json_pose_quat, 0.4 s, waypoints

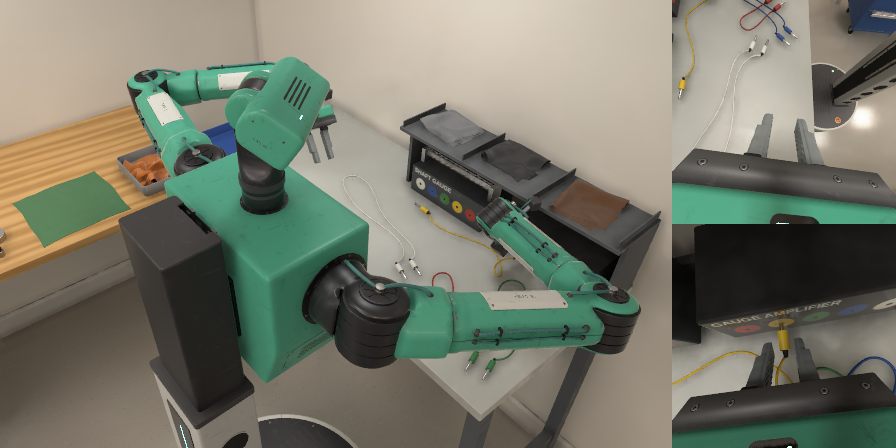R 693 -133 902, 58 -2 -82, -3 -100 0, 26. L 436 319 1070, -11 -58 -80, -99 17 1, 29. Base. Camera -351 -667 1891, 49 59 -64, 76 -64 0
{"right": {"position": [0.693, -0.133, 0.902], "rotation": [0.005, 0.953, -0.015, 0.302], "gripper": 0.026}, "left": {"position": [0.436, 0.319, 1.070], "rotation": [0.243, 0.613, -0.725, 0.197], "gripper": 0.029}, "base": [0.000, 0.000, 0.000]}

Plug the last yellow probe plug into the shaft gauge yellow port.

{"right": {"position": [0.669, -0.132, 0.934], "rotation": [0.004, 0.953, -0.015, 0.302]}, "left": {"position": [0.435, 0.319, 1.070]}}
